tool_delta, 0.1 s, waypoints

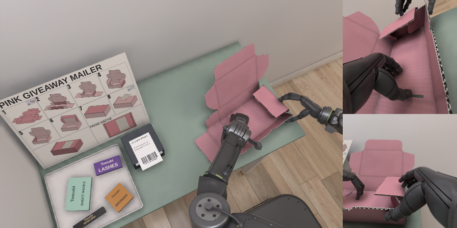R 415 888 421, -78 62 3, -29 -41 87, 69, tips 12 -4 104, 18 81 106, 4 74 105, -11 82 102, -23 80 90. L 254 943 363, 5 100 0, -37 2 -93, 44, tips 13 -12 105, 18 -68 105, 3 -69 106, -10 -69 103, -24 -71 92. Base. Camera 1738, 0 91 41, 100 0 0

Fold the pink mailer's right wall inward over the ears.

R498503505502500501501t500501501i500500500m495505502r500500500l500501499 L500501507499501500499t500499500i500501500m501500501r500500500l500500500 B500500500
